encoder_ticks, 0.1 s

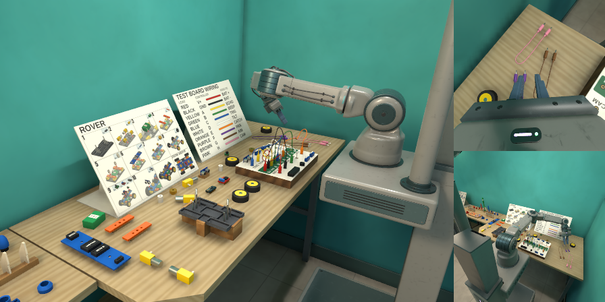R joints -6 84 -75 70 -136 -73 86, 534 -372 106, -43 -37 -82, -65 76 0, 22. Torso joints 531. Base. Camera -73 1168 609, 47 -80 -38, -85 -52 2
1985,2999,1193,2849,496,1220,3022,22,531,0,0,2048

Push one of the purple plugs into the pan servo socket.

2043,3077,1169,2701,464,1124,3150,22,531,0,0,2048
